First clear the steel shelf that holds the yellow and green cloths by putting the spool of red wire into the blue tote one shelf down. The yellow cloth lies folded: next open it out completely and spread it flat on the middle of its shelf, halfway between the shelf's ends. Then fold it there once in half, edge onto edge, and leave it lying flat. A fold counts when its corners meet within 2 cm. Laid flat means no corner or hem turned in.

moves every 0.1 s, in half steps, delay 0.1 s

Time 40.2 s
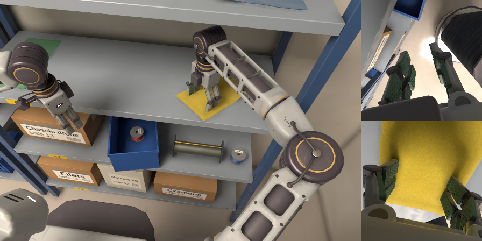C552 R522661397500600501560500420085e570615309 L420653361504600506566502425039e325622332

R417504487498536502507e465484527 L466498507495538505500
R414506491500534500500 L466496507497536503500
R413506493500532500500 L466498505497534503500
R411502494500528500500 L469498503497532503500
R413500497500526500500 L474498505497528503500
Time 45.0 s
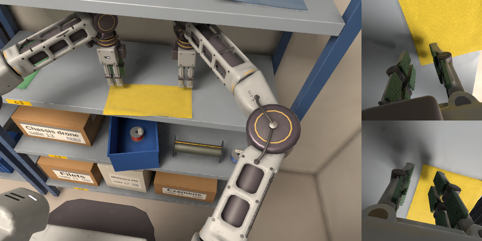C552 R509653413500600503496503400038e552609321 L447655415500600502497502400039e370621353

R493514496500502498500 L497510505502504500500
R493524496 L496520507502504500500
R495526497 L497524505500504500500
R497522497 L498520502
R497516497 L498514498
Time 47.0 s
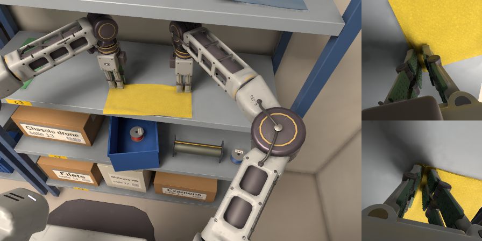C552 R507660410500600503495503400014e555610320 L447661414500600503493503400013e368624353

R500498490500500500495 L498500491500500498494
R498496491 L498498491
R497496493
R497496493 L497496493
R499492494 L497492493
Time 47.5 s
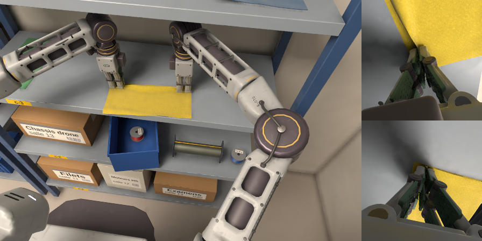C552 R507660409500600503495503400003e556610319 L447661412500600503493503400003e366625353

R498486491 L498488491
R499478487 L499480485
R498472481 L498472481
R499466479 L499466479
R499466479 L499466479
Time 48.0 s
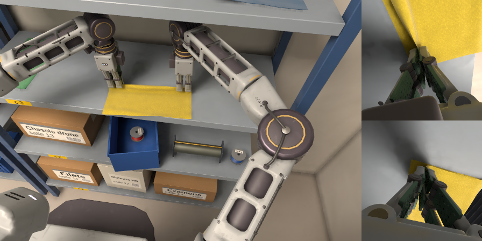C552 R507655406500600503495503400003e557608317 L446657410501600503494503400003e365623353

R499478487 L499478485e503486497
L497490493e504492499
hold
R498498498
hold
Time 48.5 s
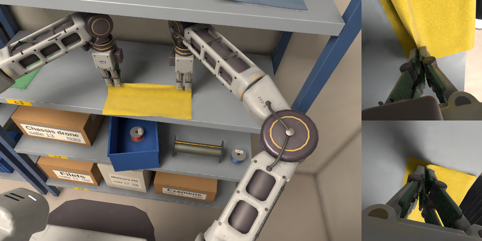C552 R507652404500600503495503400003e558607316 L446654408501600503494503400003e365621352

hold
hold
L497496497
hold
hold
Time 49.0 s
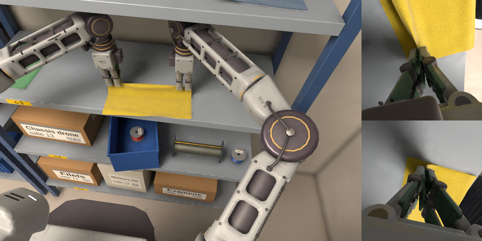C552 R507652404500600503495503400003e558607316 L446654408501600503494503400003e364621352

R499496496
hold
R498496491 L495498493502500500500
R491496484504500499500 L493496486506500501500
R485494468509502498500 L486494472510502500500
R476492452515504499500 L479492458515504499500
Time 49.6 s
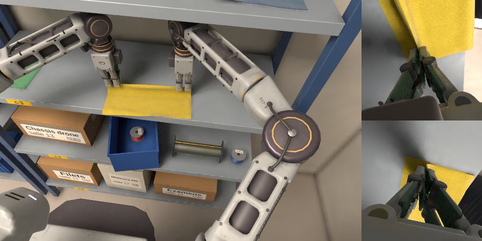C552 R507652403501600504495504400003e559607315 L446654407500600504493504400003e363621351

R469492436519506498500 L470492444519504498500
R462490422523508499500e537484453 L463490434521506497500
R457486417523506499500e531482454 L460488430521506497500
R452482411521506499500e524482458 L458482423521506499500
R452478413515506499500e513482468 L456476422516504500500
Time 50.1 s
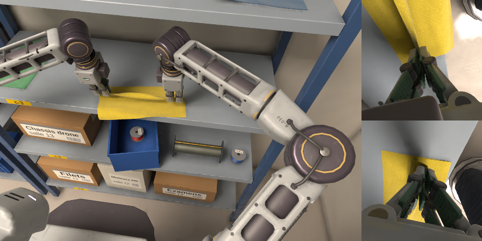C552 R499650386503598522490522403003e569603303 L438652392503598521489521403003e345621345

R451470415510504500500e503478476 L452470422511502498500
R452460420e496476483 L452462424
R452452424e486472491 L452452424498500502500
R453442428494500501500e479468495 L453442428493500503500
R455434435491500502500 L456434433491500502500
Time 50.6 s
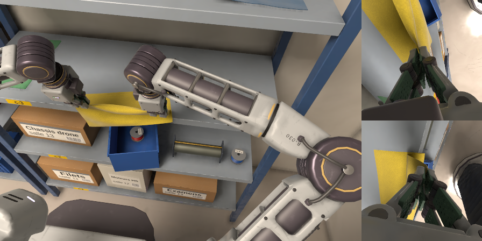C552 R486642364504595530488531406003e570597296 L426644372504595530488531406003e330619336

R456426441489500502500 L458426441489500502500e481474473
R458418448487500501500 L459420446487500503500
R463420455487500501500 L463420453487500503500e495466478
R469430462487500501500 L470430460487500501500e494462474
R476444470491500502500 L478442469489500502500e494458470
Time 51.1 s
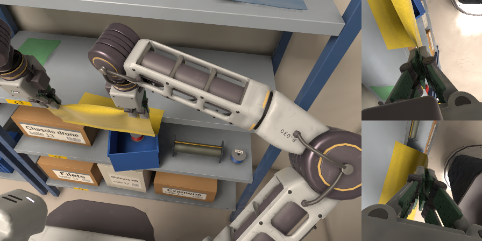C552 R476624350503597522487523403003e563588295 L415626358503597523487523403003e325613328

R482460480494500501500 L484460478e497468477
R490476488 L493474486e499482487
R497488493 L497488493498500502500e501492496
hold
hold
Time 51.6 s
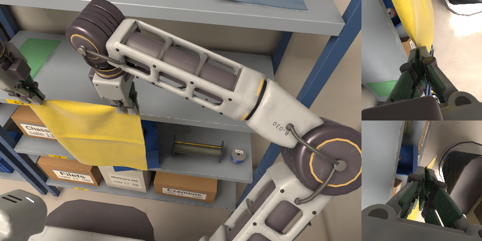C552 R472615345503598517487518402003e559584295 L412617353502598518487518402003e324606323

hold
hold
L501496496
R502498498 L503496497
hold
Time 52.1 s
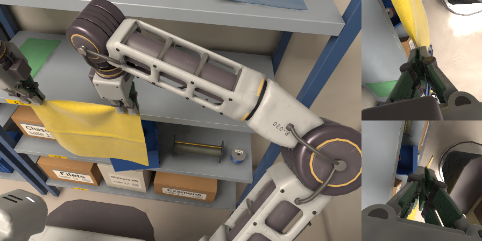C552 R472615345503598517487518402003e559584295 L412617353502598517487517402003e324606323

hold
hold
hold
hold
hold
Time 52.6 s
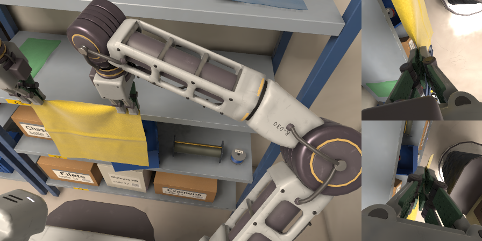C552 R472616345503598517487518402003e559585295 L412617353502598517487517402003e324606323

hold
hold
hold
hold
hold
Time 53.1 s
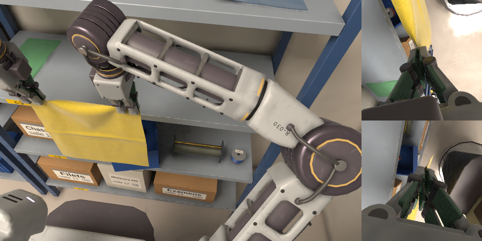C552 R472616345503598517487518402003e559585295 L412617353502598517487517402003e324606323

hold
R503508505 L503506505
R503520513502500500500 L503518513502500498500e495500495
R505536526504500501500 L505536526504500499500e490502492
R507550534506500499500 L506550536506500499500e490510498
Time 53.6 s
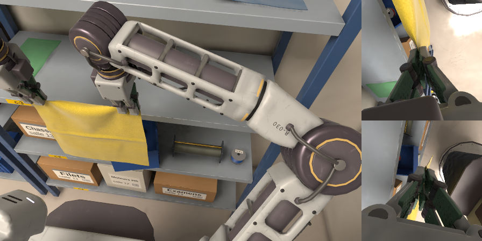C552 R472618347503598518487518402003e559585296 L412619354502598518487518402003e323606323

R508568545506500499500 L508568547506500499500e492524508
R511578554508500500500 L508578555509500498500e493534513
R511582560509500498500 L509580559509502498500e495534513
R511578562509500498500 L510576564511500498500
R510564566511500498500e496522526 L511562568511500498500
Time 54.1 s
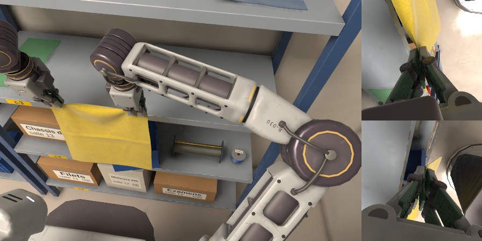C552 R474636360504597523487524404003e561591301 L414637367503597523487524404003e321612324

R512550574510500500500e494518525 L512550574511500498500
R515534581510498500500e488516526 L512532583511500498500
R515522589511498498500 L515520589511500498500
R516512594513500499500 L516512594511500498500
R515508596513500499500 L515510596511500498500
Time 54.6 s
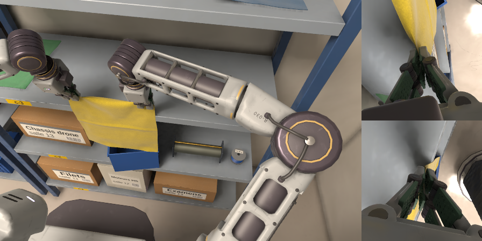C552 R477649380505595531488531406003e559596307 L417650388504595531487531406003e325616330

R515508596511500498500 L515508596511500498500
R515508596511500498500e470514534 L515506596511500498500
R515506596513500499500e468514532 L515506596513500499500
R515504596513500499500e466516533 L515506596513500497500
R513506595513500499500 L515506596513500497500
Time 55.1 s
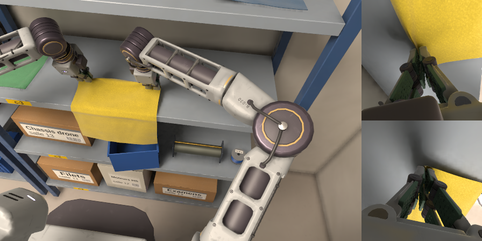C552 R480652406506592538488539409003e552600316 L420653414505592538488539409003e334618338

R515506596513500499500 L513506597511500498500
R514506593511500498500 L514508593511500498500
R514504593511500498500 L514506591511500498500
R513504587511500498500 L516506585511500498500e555508527
R513504579510500500500 L513506579509500498500e556506525
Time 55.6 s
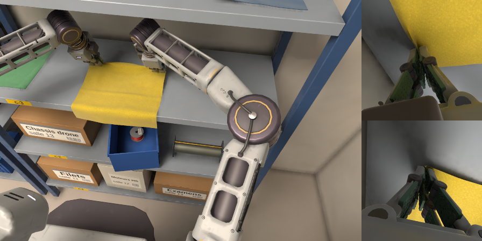C552 R483655431507589545488546412003e542606325 L423656439506589546488546412003e346621345

R511504568 L511504568
R508502557506498499500 L510502558504500499500
R506502546 L510504547
R504500536 L506502536
R503496525 L505500524
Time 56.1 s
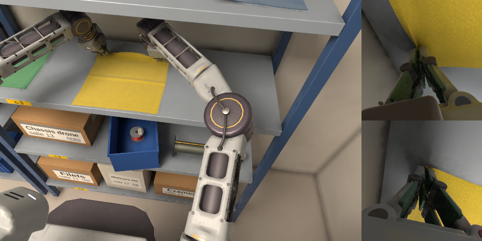C552 R486658449507587549489550414003e531612331 L426659457507587549488549414003e358623351

R503498515502500500505 L503498513502500498505
R503496507 L503494507
R502492500500500500516 L502492502502498500516
R502488500 L504490501
R502486502502502500511 L502486502500500500511
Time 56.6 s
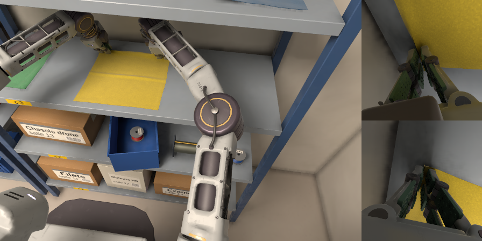C552 R486658453507587549489550414014e527615333 L426659461507587550489550414014e363623352

R502480502 L502480502
R499474496500500500500 L500474498
R497472477492500500500 L499472477494500501500
R496474454485500503500 L494472454485500503500
R493480429474500505500 L490480428474500505500e497480493
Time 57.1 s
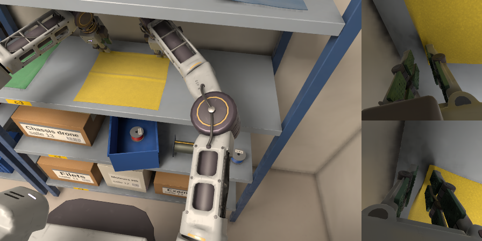C552 R486653453507588548489548413025e525613333 L427655461507587548489548413025e364622352

R493490414468500505504 L488488415468500505504
R490500416464500504500 L488498417464500506500
R492508424462502506507 L488508426462500506506
R495514431460502505500 L489514432460500505500
R494514435462500506500 L488514436462500506500
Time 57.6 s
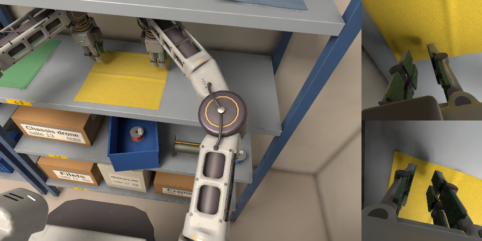C552 R484651434503597523487523404033e529610331 L424653442503597523487523404033e361619350

R495510448470500504500 L491508449470502506500
R498506463479500501500 L496504464479502503500
R499502479 L499500479
R500500490496500501500
hold
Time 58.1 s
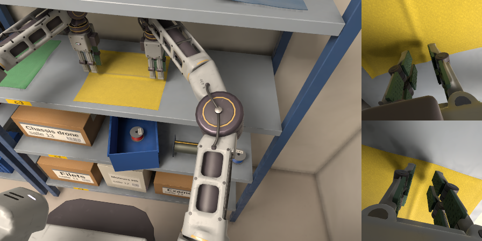C552 R483654423501600501487501401033e527612333 L422656431500600501486501401033e363620351

L501498496
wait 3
L500498498
hold
L501498496
hold
hold
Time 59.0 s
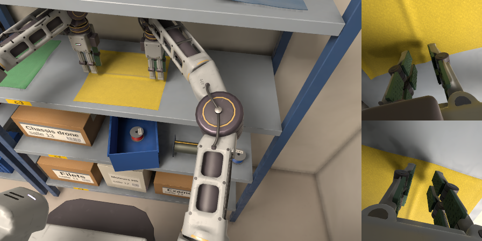C552 R483654423500600500487500401033e527613333 L422656431500600500486500401033e363620351

R503508495 L503508495
R504520491 L506518491
R504526491e504508501 L506524491e501508504
R504522493 L505522495e505506503
R503516495500502500500 L501516496
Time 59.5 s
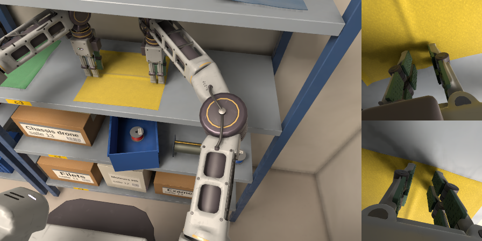C552 R483659422500600500487500401033e529613332 L423660430500600500486500401033e362621351

R501512496 L501512496
R500508498 L500510498
R500508498500500500493 L500510498500500500492
hold
R500506498500500500490 L500508500500500500490
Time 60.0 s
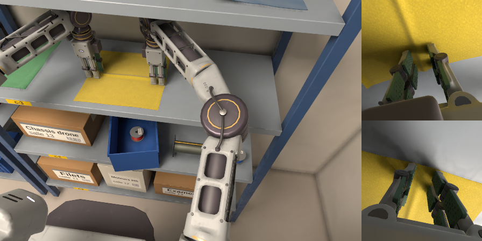C552 R484660422500600500486500401029e530614332 L423661430500600501486501401026e362622351

R502506500500500498490 L498508502500500500490
R504506501500500498490 L498508502500500500490
R504504499500500498491 L496508499500500500492
R505504497500500500493 L496506499500500500494
R503502497500500500495 L498504498
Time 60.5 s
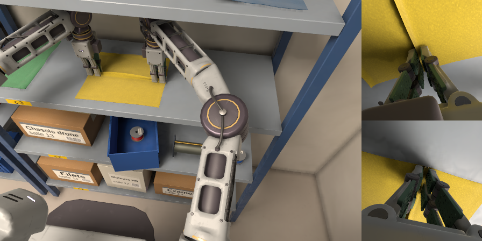C552 R484660422500600500486500401008e530614332 L423662430500600500486500401005e362622351

R502500498
R500500498 L500502498
R500498498 L500500498
R500494498 L500496498
R500488498 L501490496
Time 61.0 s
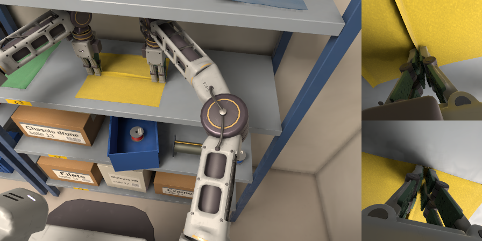C552 R484660422500600500486500401008e530614332 L423662430500600500486500401003e362622351

R499478496 L501482496
R499470496 L501472496
R499470496 L501470496
R501474496 L501472496
R501484496
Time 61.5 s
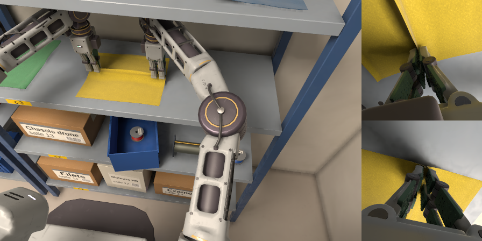C552 R484655422500600500486500401008e529612332 L423657430500600500486500401003e362620351

L501492496
hold
hold
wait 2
R501494496506500499500 L500494498504500499500
R500492498513500499500 L502492500511500498500
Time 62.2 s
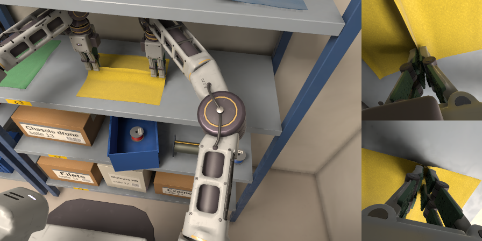C552 R484654422500600500486500401008e528611332 L423655430500600500486500401003e363620351

R502488500521500497500 L502488500521500497500
R502486502528500496500 L502484500530500496500e456494484
R502482502534498495500 L500480502534500495500e454492484
R500480502536498496500 L502478502536500494500e451496481
R501478504536498496500 L503478505536500494500
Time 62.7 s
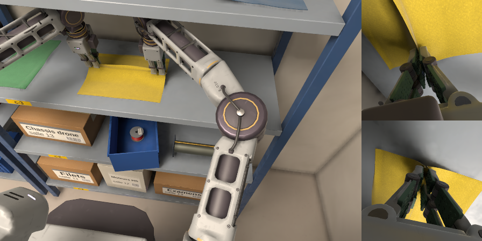C552 R484651423504597524487524404008e537607327 L423653431503597523486523404003e353618348

R502476509536500496500 L503474507538500494500
R503466513538500496500 L503466513538500494500
R502458517538500496500 L504458517538500494500
R504452519538498494500 L503450521536500494500
R503450523536498494500 L505448524536500494500
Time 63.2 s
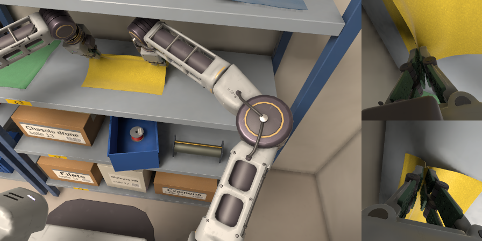C552 R484643427508584554489554417008e546602320 L424645435507584554488555417003e343618343

R504446528538498496500 L504444528538500494500e490492492
R506446530538500496500 L506444530538500494500
R508446530536500496500e498486491 L506446530536500494500
R504450530532500495500 L506450530534500495500
R503460523526500495500 L505460524526500495500
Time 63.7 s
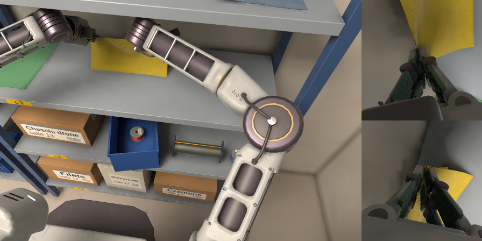C552 R485630435511562578492579439007e548598316 L425632443511562578491579439003e339616340

R501474515517500498500 L503472513517500498500
R501484504 L501486504
R502492498504500499500 L502492498504500499500
R503496497502500498490 L500496498
hold
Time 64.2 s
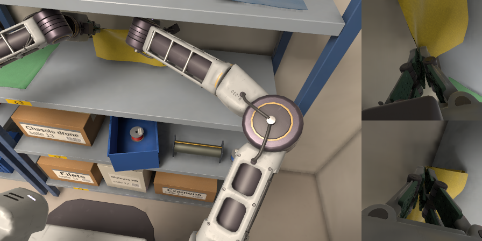C552 R485626438512553584493585448004e548596316 L425627446512553584493585448003e338617340

hold
hold
hold
hold
hold
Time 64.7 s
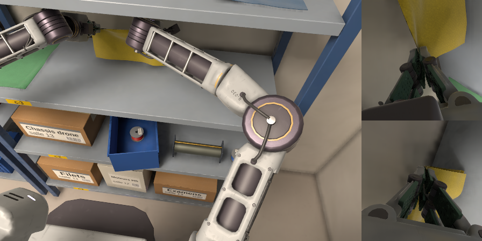C552 R485626438512553584493585448003e548596316 L425627446512553584493585448003e338617340

hold
hold
hold
hold
hold
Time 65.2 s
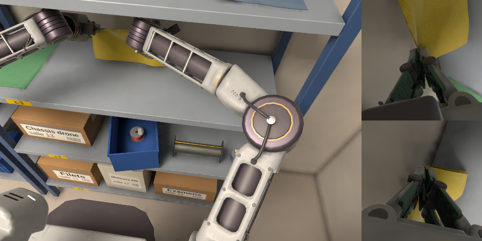C552 R485626438512553584493585447003e548596316 L425627446512553584493585448003e338617340

hold
hold
hold
R500502490 L499502487
R499508477 L497508477
R495516458 L495514460
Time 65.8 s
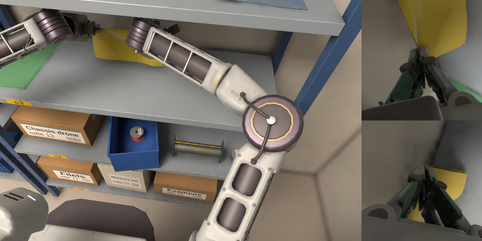C552 R485626438512553584493585447003e548596315 L425628445512553584493585448003e338617340

R494520443498500502500 L494520445500500502500e473504484
R492526435 L492524435498500502500
R491528430496500501500 L491526430496500501500
R491534430494500501500 L491534430494500501500
R493538433491500502500e516498485 L491540432491500502500
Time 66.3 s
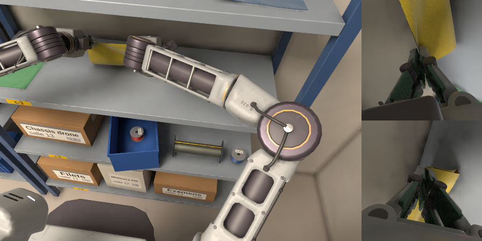C552 R483632424511554584493584447003e555596311 L423634432511554584492584447003e330619335

R494544437489500502500 L492546437489500502500
R493548441487500501500 L492548443489500502500
R494554445487502501500 L493554447487500501500e488510491
R495556450487502501500 L494556452487500503500e489510493
R496554454487500501500 L496554454487500503500e489508493
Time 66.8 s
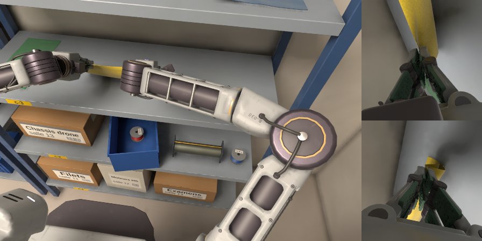C552 R481644408511561579492579440003e559596307 L421646416511560579492580440003e323622331

R496548456489500502500 L495548458489500502500
R497538460 L496538462
R495528466496500501500 L497528467496500501500
R497518475 L497516475
R500510484 L498508483
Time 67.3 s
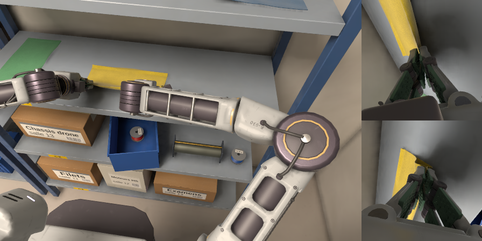C552 R480656398510566574491575434003e561598307 L420658406510566574491575435003e320625328

R500502492
hold
L500498498
hold
R500496498500500500510 L501496496500500500504
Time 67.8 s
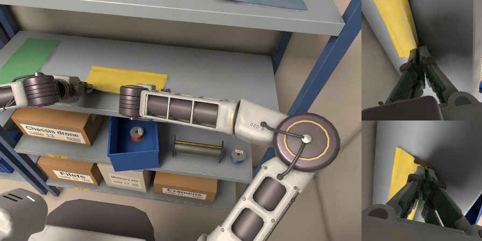C552 R480658396510567574491574434003e562599307 L420660404510567574490574434003e319625328

R500496498500500500505
R502494498500500500512 L502494500500500500512
R502492500 L502492502
R502488500500500500511 L502488500500500500509
R499484494 L500482492
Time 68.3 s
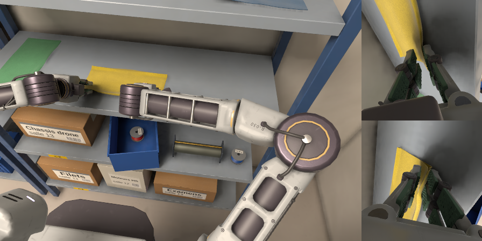C552 R480657396510567574491574434018e562599307 L420659404510567574491574434018e320625328

R498476483500500500503 L498476481500500500503
R496468464498500500500 L496468464498500500500
R493460447494500501506e505482479 L493462447494500501507
R491454430485500503500e506478473 L491454430485500503500
R490450418477500503508 L490452418476500505507
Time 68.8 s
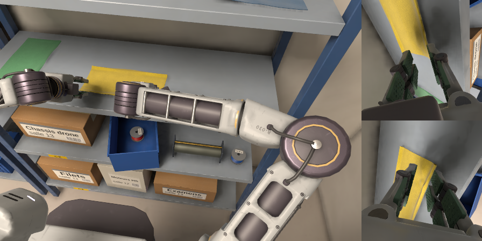C552 R479650388510569571491572431030e563596304 L419652396510569572490572432031e318624325

R489448413472502504500 L489448411472500504500e499468485
R488452415470502504504 L489452413470500504504
R489462432476500505500 L491460432476500505500
R494474454483500502500 L494474454483500504500
R499486477 L499486477
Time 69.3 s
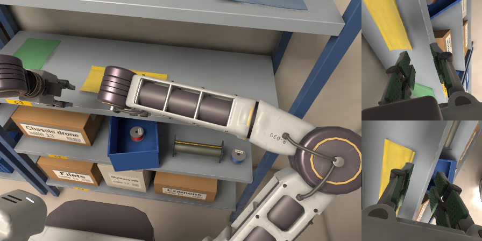C552 R476639369507583555489556418040e564592297 L416641377508583555488556418040e317617321

L500494492496498501500
hold
hold
hold
hold
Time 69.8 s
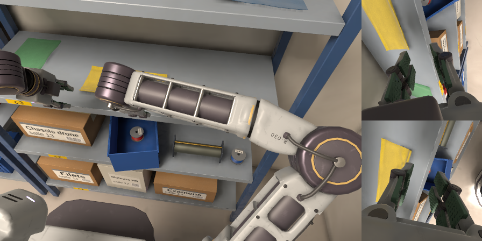C552 R476638367508584553489554416040e564591297 L416640375507585553489553416040e317616322

hold
hold
hold
hold
hold
